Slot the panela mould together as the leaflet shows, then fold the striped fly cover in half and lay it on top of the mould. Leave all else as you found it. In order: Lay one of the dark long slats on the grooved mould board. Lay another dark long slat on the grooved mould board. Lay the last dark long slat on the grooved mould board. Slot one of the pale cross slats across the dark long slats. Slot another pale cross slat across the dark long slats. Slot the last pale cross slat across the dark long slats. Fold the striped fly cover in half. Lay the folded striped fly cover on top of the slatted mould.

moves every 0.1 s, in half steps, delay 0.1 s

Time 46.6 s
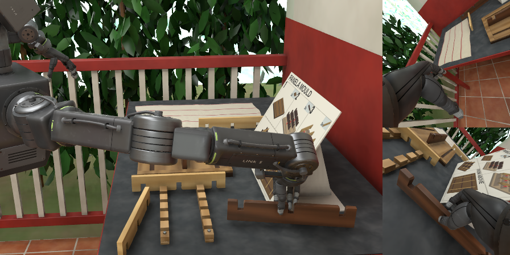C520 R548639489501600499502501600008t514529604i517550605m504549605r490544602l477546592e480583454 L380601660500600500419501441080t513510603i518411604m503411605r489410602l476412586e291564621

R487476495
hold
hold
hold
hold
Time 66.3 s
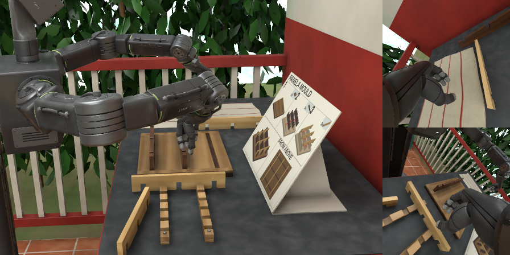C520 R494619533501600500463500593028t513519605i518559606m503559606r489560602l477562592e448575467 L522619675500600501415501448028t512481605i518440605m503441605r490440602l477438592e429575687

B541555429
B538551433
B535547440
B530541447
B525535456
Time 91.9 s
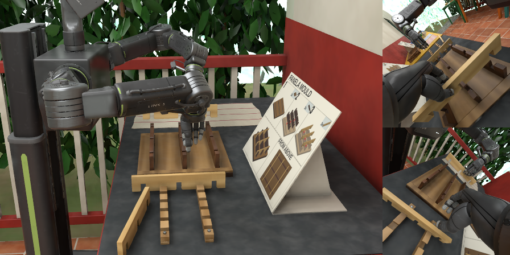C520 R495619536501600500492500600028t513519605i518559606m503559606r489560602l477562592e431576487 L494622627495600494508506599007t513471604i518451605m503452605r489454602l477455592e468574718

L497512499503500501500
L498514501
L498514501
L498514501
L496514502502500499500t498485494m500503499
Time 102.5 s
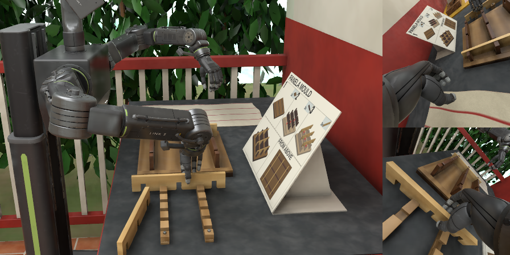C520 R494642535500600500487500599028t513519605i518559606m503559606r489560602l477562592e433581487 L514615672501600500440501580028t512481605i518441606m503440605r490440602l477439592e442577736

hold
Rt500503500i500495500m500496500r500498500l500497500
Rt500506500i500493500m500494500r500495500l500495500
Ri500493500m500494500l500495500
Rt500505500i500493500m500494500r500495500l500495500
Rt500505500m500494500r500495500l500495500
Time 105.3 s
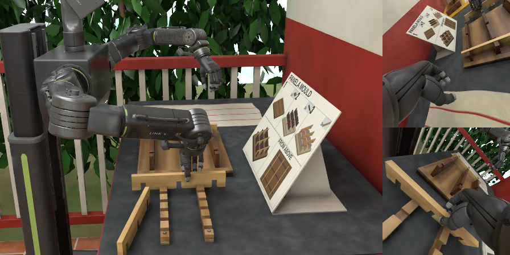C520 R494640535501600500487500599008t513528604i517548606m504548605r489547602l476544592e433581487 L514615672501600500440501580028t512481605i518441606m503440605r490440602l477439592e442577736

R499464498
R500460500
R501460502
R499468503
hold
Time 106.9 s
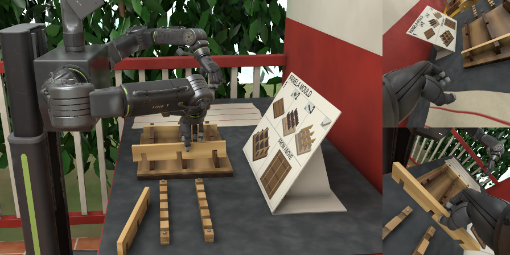C520 R494621545500600500486500599007t514529604i517549606m504548605r489546602l477544591e437574490 L514615672501600500440501580028t512481605i518441606m503440605r490440602l477439592e442577736

R498494605501492506500
R498496605501490506500
R498498605503490505500i499491497
R498500605502492504500e567476548
R498502605502494504500
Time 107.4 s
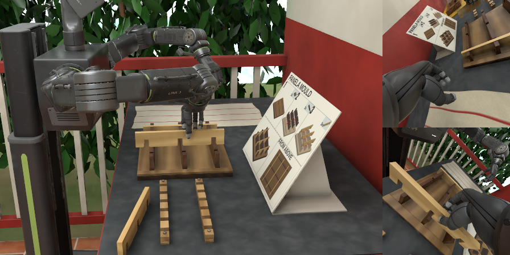C520 R495620565496600499481500598008t514528604i519549606m504548605r489546602l477544591e449569497 L514615672501600500440501580028t512481605i518441606m503440605r490440602l477439592e442577736

R497502607
R497504607e563480559 L497498499
R498506605
R498508596
R499510584e546490556
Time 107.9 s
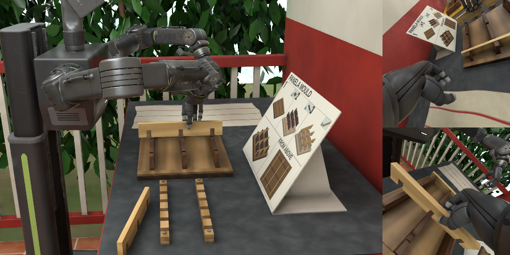C520 R495621588495600499479500598008t514528604i519549606m504548605r489546602l477544591e461564508 L514615672501600500440501580028t512481605i518441606m503440605r490440602l477439592e442577736

R500510566
R499510551
R499506531
hold
hold
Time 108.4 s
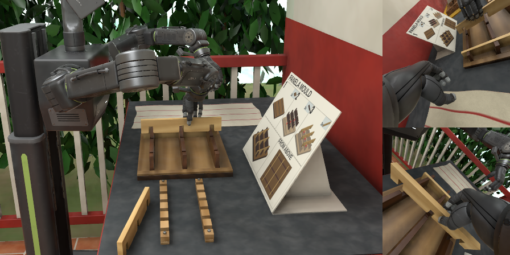C520 R495623597495600499479500598008t514528604i519549606m504548605r489546602l477544591e466564515 L514615673501600500440501580028t512481605i518441606m503440605r490440602l477439592e442577736

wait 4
R498500496
Rt499515495i498490496m500499500r501497499l501500500
hold
hold
hold
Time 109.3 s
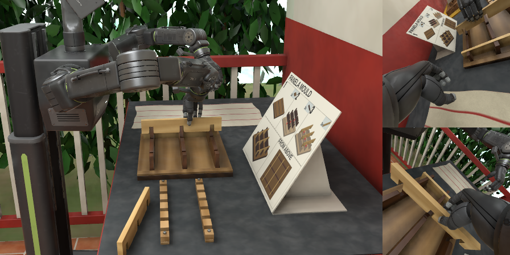C520 R495623597495600500479499598008t514529604i518549606m503548605r490546602l477544591e466564515 L514615672501600500440501580028t512481605i518441606m503440605r490440602l477439592e442577736

R497500499t499514495
R497506499t498513495
R497510497498500501500
R497514499
R497514499t499515494
R498514501497502499500i500490496
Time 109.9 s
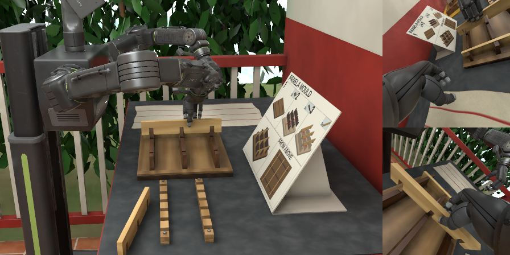C520 R495624597495600499479500598008t513528604i518549606m503548605r490546602l477544591e467565515 L514615672501600500440501580028t512481605i518441606m503440605r490440602l477439592e442577736

R497514499
R497514499
R499516498i499490497
R500516500
R500516500e507504506
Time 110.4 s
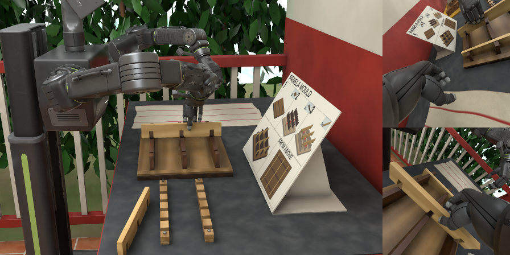C520 R495628597495600498480501598008t513528604i519549606m503548605r490546602l477544591e468566516 L514615673501600500440501580028t512481605i518441606m503440605r490440602l477439592e442577736

R499516498
R497516499
R497516499
R497514499
hold
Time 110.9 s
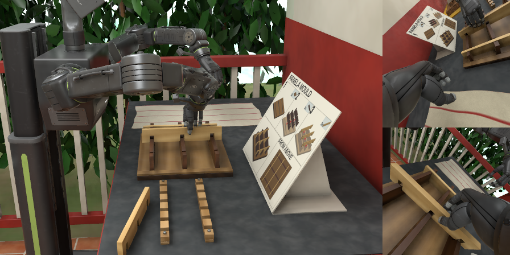C520 R495631597495600498480501598008t513528604i519549606m503548605r490546602l477544591e468567516 L514615673501600500440501580028t512481605i518441606m503440605r490440602l477439592e442577736

hold
hold
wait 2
R499500498503500501500
R499502498503502501500
R499506498504502500500
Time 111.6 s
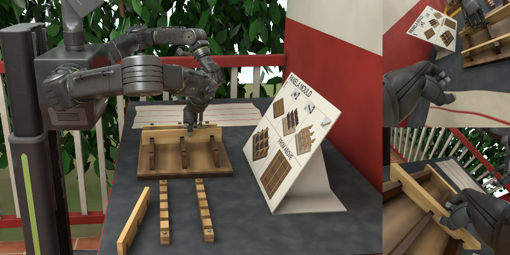C520 R495632597495600498480500598008t513528604i519549606m503548605r490546602l477544591e469567516 L514615673501600500440501580028t512481605i518441606m503440605r490440602l477439592e442577736

R497510499t500515495l502499500
R497512499
R497514499
R497514499
R497514499
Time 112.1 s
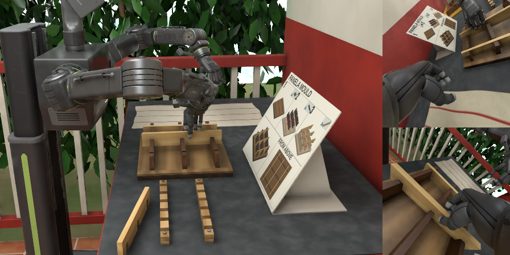C520 R495634597495600500480499598008t514528604i519549606m503548605r490546602l479544592e469569515 L514615673501600500440501580028t512481605i518441606m503440605r490440602l477439592e442577736

R497514499t499513496l499500499
R497514499i499491497m500499500
R496514500t499512496
R497514499t499511496i499492497m499500500l500501500e504504505
R497512499t499510497r500498499
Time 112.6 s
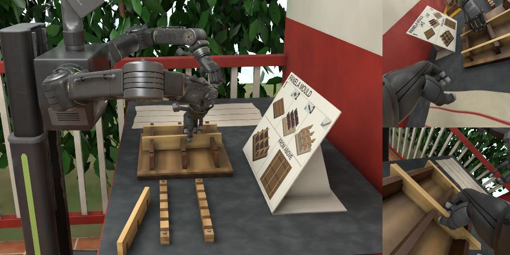C520 R495637598495600500480499598008t513528604i519549606m503548606r490545602l478544591e469571516 L514615672501600500440501580028t512481605i518441606m503440605r490440602l477439592e442577736

R499508498l499502501
Rt499512496m501497498
Rt499513496i499491497
Rt499516495i499489496m501496498l500499500
Rt500517494
hold
R499498498r500497498
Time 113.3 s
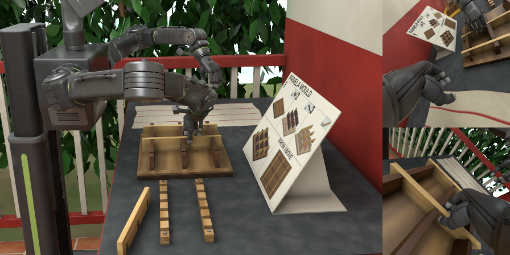C520 R495639597495600500480499598007t514528604i519549606m504548605r489546601l477545592e470571516 L514615673501600500440501580028t512481605i518441606m503440605r490440602l477439592e442577736

Rt499516495l500499500
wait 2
R497500499r501498499
Rt500508498i499495499m500498500r500499500
Rt500500499i500501500m500501500r499500500
Rt500499500r500501500l500501500
Rt500498500i500502500m500502500r500502500l500502500
Rt500498500i500502500m500502500r500503500l500503500
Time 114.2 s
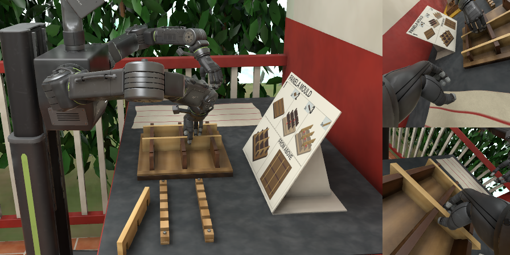C520 R495639598495600500480499598011t514526605i519550606m503549605r489547601l477545592e469571516 L514615673501600500440501580028t512481605i518441606m503440605r490440602l477439592e442577736

Rt500497500i500503500m500504500r500504500l500504500
Rt500492500i500509499m500509500r500510500l500514500
Rt499494500r501510501
Ri499506499m500506500r501508501
Rl500504500
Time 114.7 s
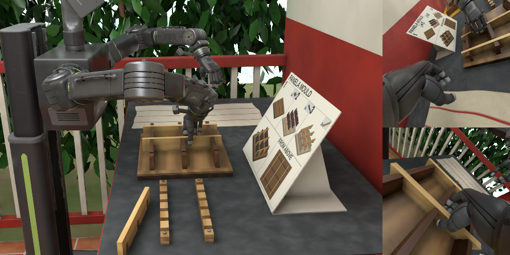C520 R495639597495600500480499598027t513519605i518559605m503558605r489557602l477559592e469571516 L514615673501600500440501580028t512481605i518441606m503440605r490440602l477439592e442577736

Rl500502500
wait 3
R497494499
R497488499
R497476499i500499500
R497464499
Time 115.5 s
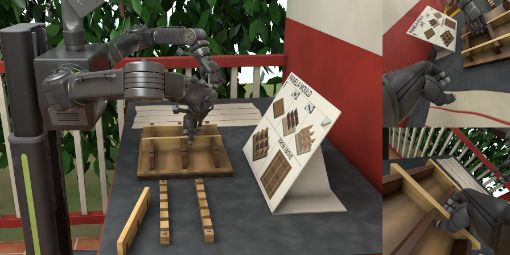C520 R495638598495600500480499598029t513519605i518560605m503559605r490560602l477562592e469570516 L514615673501600500440501580028t512481605i518441606m503440605r490440602l477439592e442577736

R497450499
R497440499
R499446498e491476500
hold
hold
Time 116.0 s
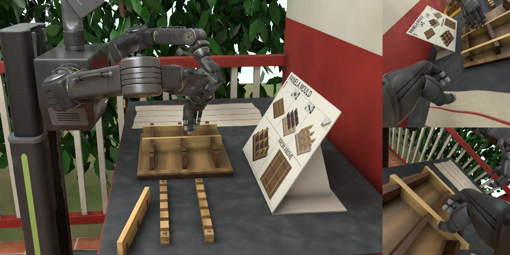C520 R495628598495600500480499598028t513519605i518559605m503559605r490560602l477562592e467566515 L514615673501600500440501580028t512481605i518441606m503440605r490440602l477439592e442577736

hold
R497498499
hold
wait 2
R495490480501506497500
R491482458500512496500
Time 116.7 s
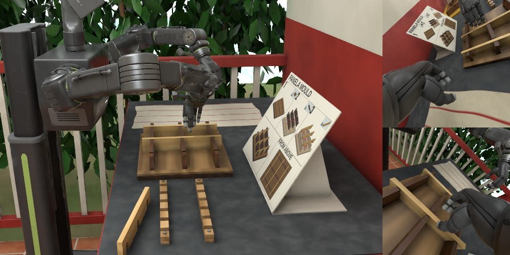C520 R495627597495600500482499598028t513519605i518559605m503559605r490560602l477562592e467565515 L514615673501600500440501580028t512481605i518441606m503440605r490440602l477439592e442577736

R489470424500524491500
R483466398499534489500e408486417
R481470379498540492500
R476478372500544496500
R477488370500546500500
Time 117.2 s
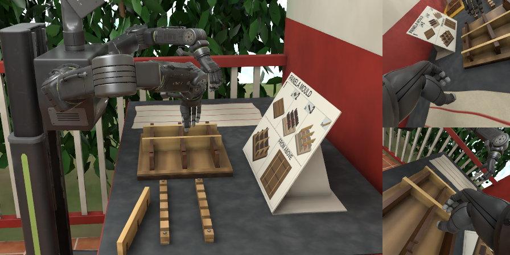C520 R492622576501600501505499600028t513519605i518559605m503560605r490560602l477562592e450564499 L514615672501600500440501580028t512481605i518441606m503440605r490440602l477439592e442577736

R480492371500548500500
R481494374498548501500
R480496377498548501500
R480496381499546503500
R479498384499546503500
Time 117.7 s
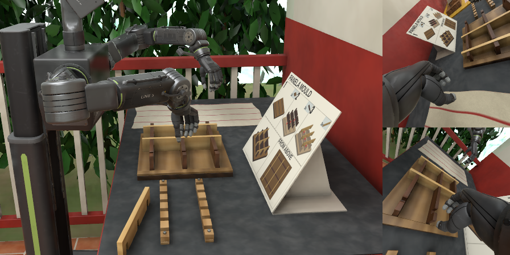C520 R489621555501600501533499594028t513519605i518559605m503560605r490560602l477562592e426576486 L514615672501600500440501580028t512481605i518441606m503440605r490440602l477439592e442577736

R478498387499548503500
R477500389498548501500
R475500395498548501500
R473502398498548501500
R472504401496548502500
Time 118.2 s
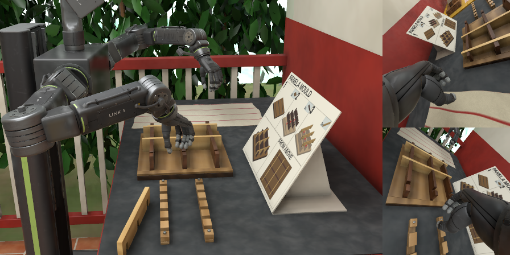C520 R485620534501600501561498579028t513519605i518559605m503560605r490560602l477562592e406591483 L514615672501600500440501580028t512481605i518441606m503440605r490440602l477439592e442577736

R472506403496548502500
R471506405498548501500e429536513
R470506408498548501500
R467508410498548501500e428508516
R466508412498548501500e429498518
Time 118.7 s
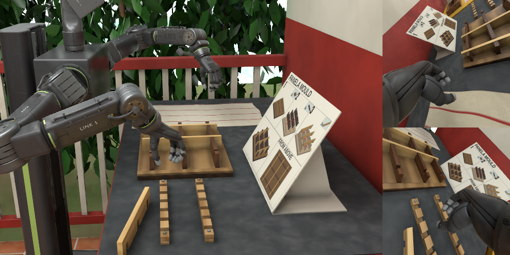C520 R479622516501600501583499556028t513519605i518559605m503560605r490560602l477562592e392599486 L514615672501600500440501580028t512481605i518441606m503440605r490440602l477439592e442577736

R462510414498548501500
R461510417498548501500e432490520
R459514417498548501500
R458516418498546501500
R457518416498546501500
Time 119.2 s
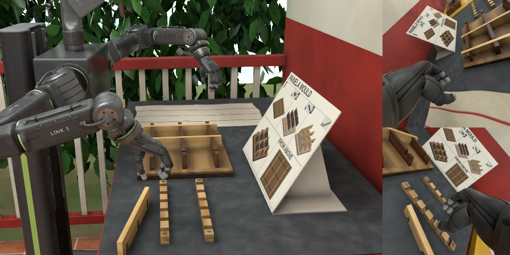C520 R472624499501600500596499526028t513519605i518559605m503560605r490560602l477562592e379599490 L514615672501600500440501580028t512481605i518441606m503440605r490440602l477439592e442577736

R456524419498546501500
R457534425500544500500
R459544435500538500500
R466546450500530500500e466512522
R472540464498522501500
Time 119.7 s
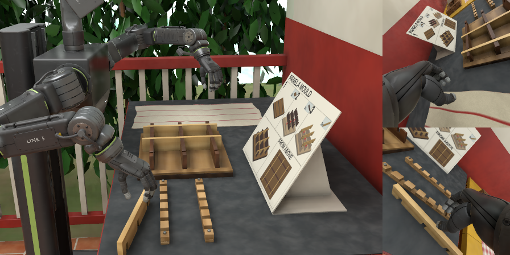C520 R465631485500600500600500499028t513519605i518559605m503560605r490560602l477562592e369600495 L514615672501600500440501580028t512481605i518441606m503440605r490440602l477439592e442577736

R482526480498514501500
hold
hold
hold
hold
hold
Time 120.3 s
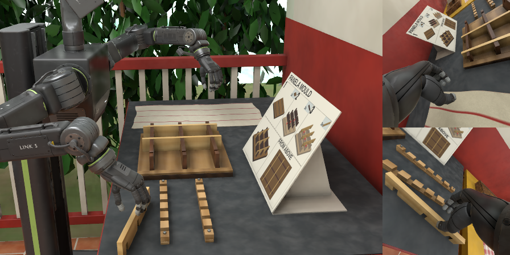C520 R463635483500600500600500493028t513519605i518559605m503560605r490560602l477562592e367601497 L514615672501600500440501580028t512481605i518441606m503440605r490440602l477439592e442577736

hold
hold
R499498503
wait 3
R499508503
R499518503
R497530503
R497536503
R495536504e495510504
